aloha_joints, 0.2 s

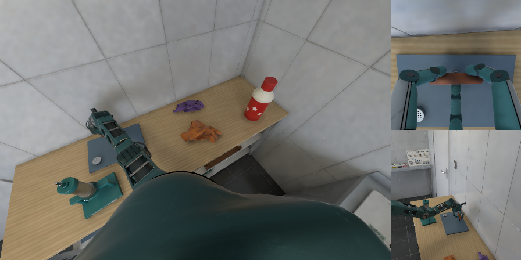R joints -27 49 47 27 -52 125, 658 328 69, 30 5 -95, -34 -93 -16, 35, tips 0 -30 150, 26 15 151, -16 9 150. Torso joints 646. Base. Camera 97 -22 728, 52 -18 -84, -32 -95 0
[-0.480, 0.858, 0.824, 0.464, -0.903, 2.185, 0.24, 0.000, -0.030, 0.150, 0.026, 0.015, 0.151, -0.016, 0.009, 0.150, 0.646, 0.000, 0.000, 0.000]

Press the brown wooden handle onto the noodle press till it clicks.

[-0.480, 0.858, 0.823, 0.465, -0.901, 2.184, 0.14, 0.000, -0.025, 0.150, 0.021, 0.012, 0.149, 0.001, -0.001, 0.140, 0.651, 0.000, 0.000, 0.000]
